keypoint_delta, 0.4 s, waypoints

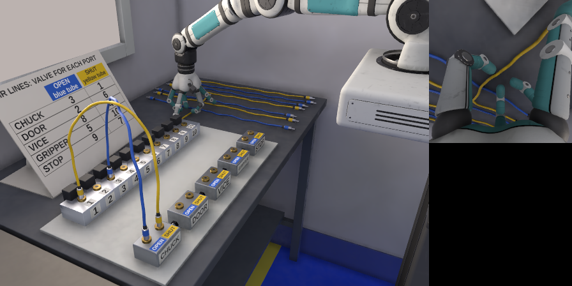R -101 563 1293, 0 100 0, -78 0 62, 36, tips 0 -26 132, 109 -35 133, 15 21 132, -15 21 133, -109 -35 133. Base. Camera 1442, 0 47 88, 100 1 0

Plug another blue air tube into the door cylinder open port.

R500521502496500503503500497t500501500i504499496m500500500r500500500l496499496 B500500500
